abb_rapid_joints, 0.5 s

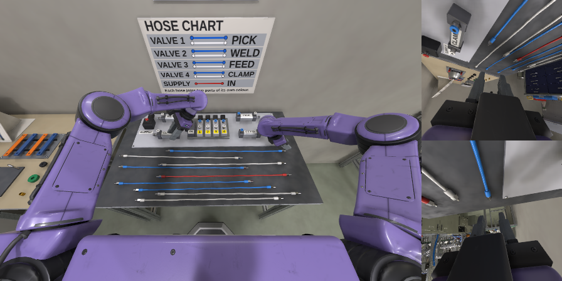R joints 103 36 42 87 -75 -102 -5, 536 -395 73, 1 -71 -71, 100 2 -1, 32. L joints 106 4 44 63 -24 -125 23, 539 186 152, -27 61 -74, -92 -40 0, 32. Torso joints 828. Base. Head 0 54. Camera 123 -1 684, 58 0 -81, 0 -100 0
T_ROB_R: MoveAbsJ [102.9,35.7,41.5,87.0,-75.2,-101.8,-5.4], vmax, fine, tool0;
T_ROB_R: g_MoveTo 31.9;
T_ROB_L: MoveAbsJ [105.9,4.1,44.3,63.3,-23.8,-124.6,22.5], vmax, fine, tool0;
T_ROB_L: g_MoveTo 31.9;
Set_torso [828.2];
Set_base [0.0,0.0,0.0];
Set_head [0.1,54.4];

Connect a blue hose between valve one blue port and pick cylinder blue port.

T_ROB_R: MoveAbsJ [99.9,35.2,42.4,85.2,-76.9,-100.8,-5.3], vmax, fine, tool0;
T_ROB_L: MoveAbsJ [98.5,10.3,45.3,75.8,-54.4,-111.1,9.8], vmax, fine, tool0;
Set_head [-0.1,54.3];
